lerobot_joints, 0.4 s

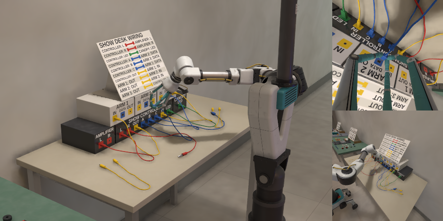R joints 69 52 -71 103 51 -68 -43, 755 -279 138, 59 5 -80, -8 100 1, 7, tips 0 -22 198, 1 2 198, -6 1 200. Torso joints 351. Base. Camera -568 1484 940, 54 -76 -35, -81 -58 1
{"j1.pos": 69.5, "j2.pos": 52.4, "j3.pos": -70.7, "j4.pos": 102.7, "j5.pos": 50.8, "j6.pos": -67.7, "j7.pos": -42.6, "grip.pos": 4, "thumb_x.pos": 0.0, "thumb_y.pos": -21.7, "thumb_z.pos": 198.1, "index_x.pos": 0.9, "index_y.pos": 1.7, "index_z.pos": 198.3, "middle_x.pos": -6.0, "middle_y.pos": 1.3, "middle_z.pos": 200.0, "t1.pos": 351.0, "forward.pos": 0.0, "left.pos": 0.0, "turn_left.pos": 0.0}

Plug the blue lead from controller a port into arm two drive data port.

{"j1.pos": 70.4, "j2.pos": 50.2, "j3.pos": -70.6, "j4.pos": 98.6, "j5.pos": 52.0, "j6.pos": -66.7, "j7.pos": -45.6, "grip.pos": 15, "thumb_x.pos": 0.0, "thumb_y.pos": -3.1, "thumb_z.pos": 192.7, "index_x.pos": -23.4, "index_y.pos": -13.3, "index_z.pos": 185.1, "middle_x.pos": 23.1, "middle_y.pos": -13.7, "middle_z.pos": 184.9, "t1.pos": 351.0, "forward.pos": 0.0, "left.pos": 0.1, "turn_left.pos": 0.0}
